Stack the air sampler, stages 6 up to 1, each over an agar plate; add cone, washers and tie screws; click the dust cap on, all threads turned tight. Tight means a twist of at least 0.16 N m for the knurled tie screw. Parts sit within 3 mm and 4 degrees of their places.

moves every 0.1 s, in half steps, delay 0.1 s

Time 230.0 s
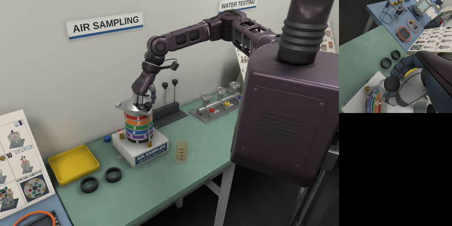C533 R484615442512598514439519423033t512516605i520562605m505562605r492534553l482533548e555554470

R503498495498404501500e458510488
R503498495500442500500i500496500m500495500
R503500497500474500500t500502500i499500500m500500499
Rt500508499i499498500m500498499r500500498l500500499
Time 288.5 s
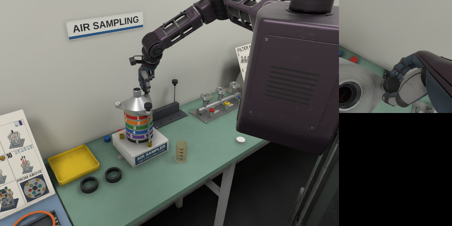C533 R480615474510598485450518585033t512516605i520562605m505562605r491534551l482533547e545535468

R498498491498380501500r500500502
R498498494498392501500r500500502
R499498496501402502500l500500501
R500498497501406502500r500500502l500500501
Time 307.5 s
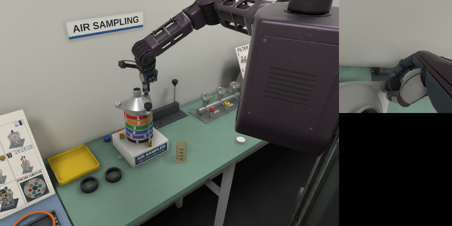C533 R479616474500600496509504600019t508522604i521553605m506556605r492535548l482535543e537539465

R503498497500540500500t511527490m499486494r500501499
R503498497500528500500
Rt514528490m498485494
hold
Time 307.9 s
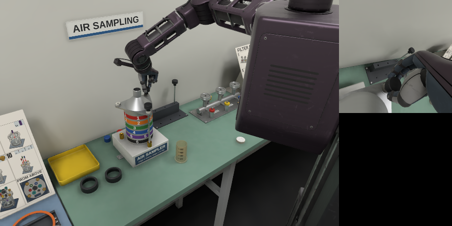C533 R479616474499600497531504595019t506522603i521552605m506556605r492536547l482535542e532537462

hold
R503498497t515528489m500486494
R503498497500508500500
R503498497500518500500
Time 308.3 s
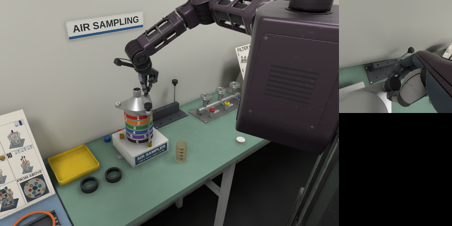C533 R480616474499600496531504595018t507522604i521552605m505555605r492536547l482535542e531537462

R503498497500528500500t516528488
R503498497500534500500e468480478
R500498497502530499500i496486494
R500498497
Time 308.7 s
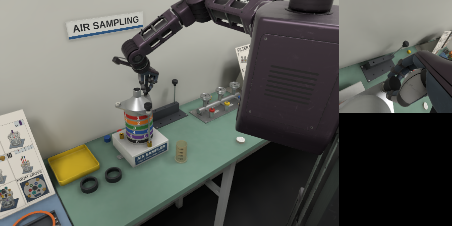C533 R480616474498600497547504588019t508522604i522552605m505555605r492536547l482535542e527535459

R503498497
Rt506526490
Rt492517493i497490496m500489495
R502496487498500501500t492507498
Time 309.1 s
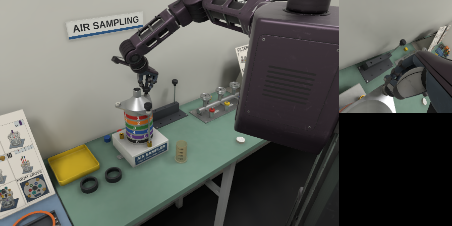C533 R480616475499600497551503586000t527543596i520547603m505551603r492536547l482535542e525534458

R501496486t491497502i499497499m500497498r500500501l500500501
Rt489483507i501507502m501505501r500499503l501498504
Rt488474508i501515502m501511502r500498507l500499505
Rt488472508i501516502m501512502r500499504l501498506
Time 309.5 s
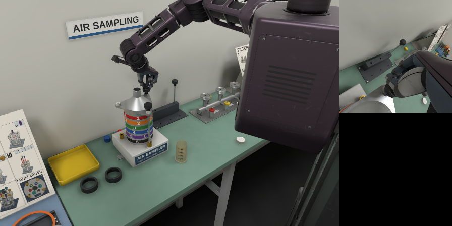C533 R480616475498600497552503586000t526544596i519551604m505554604r492535549l482534545e526534458

Rt485467507i500510500l500499504
Rt483463506i500503500m500503500r500500502
Rt481459505l500500501
Rt478456503
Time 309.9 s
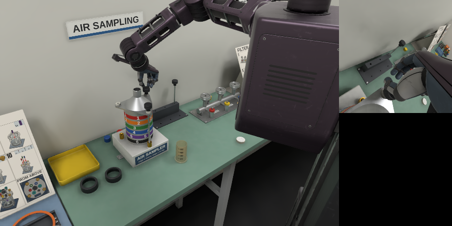C533 R480615476498600497552503585015t525536598i520564605m506564605r492534553l482533549e526534458

Rt478465498r500500502
Rt497501500
Rt504510502
Rt506514502
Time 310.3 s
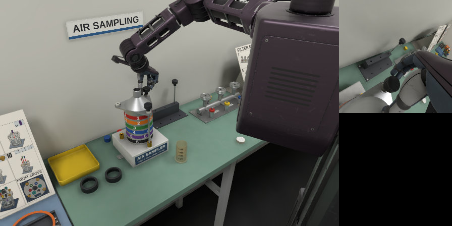C533 R480615473498600497551504586050t506500603i520563605m506564605r492534555l482533550e526534458

Rt505511501
Rt503507500
hold
hold
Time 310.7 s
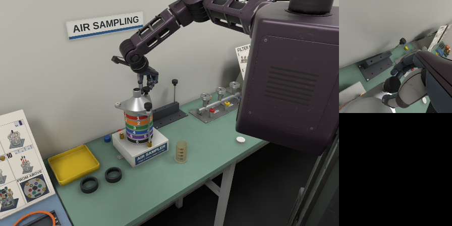C533 R480616474498600497551504586037t512514605i520563605m506564605r492534556l482533550e526535458

R502486499e499486498
R500472497e497474497
R502460496e500464497
R502458496e503464497
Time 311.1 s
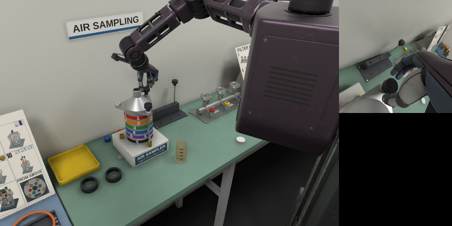C533 R480612474498600497551504586036t512515605i520563605m506564605r492534556l482533550e525532457

R502468499e503472497
hold
hold
hold
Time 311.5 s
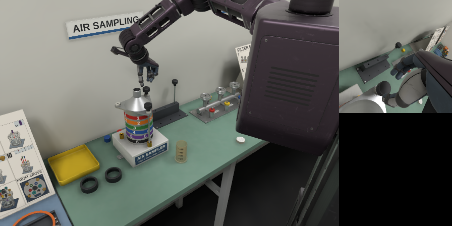C533 R480608474498600497551504586036t512515605i520563605m506564605r492534556l482533550e526527457

hold
R502496496e499500498
Re502502499
Re503504497
R500498497e503506495
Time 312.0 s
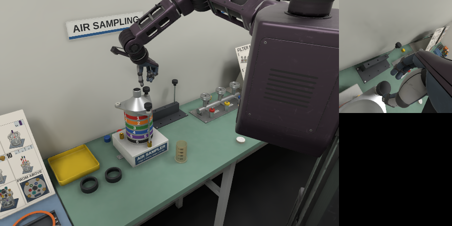C533 R480608474498600497551504586036t512515605i520563605m506564605r492534556l482533550e526527457

Re503508495
R500498497e503508495
hold
R500500497
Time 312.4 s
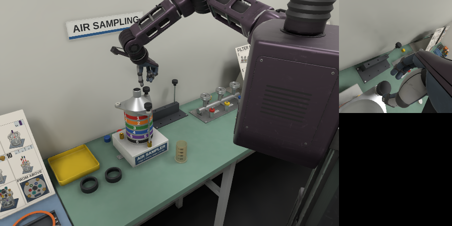C533 R480608474498600497551504586036t512515605i520563605m506564605r492534556l482533550e527528456

hold
hold
hold
R505490506499478496500
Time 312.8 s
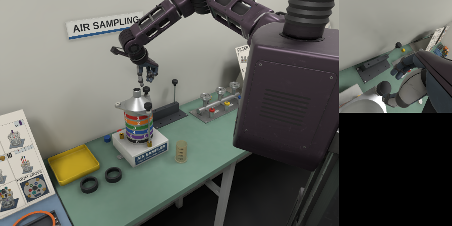C533 R480608474498600497551504586036t512515605i520563605m506564605r492534556l482533550e527528456

R510484515498456491500
R517486525497440490500
R520496530498436489500
R520504533499432490500
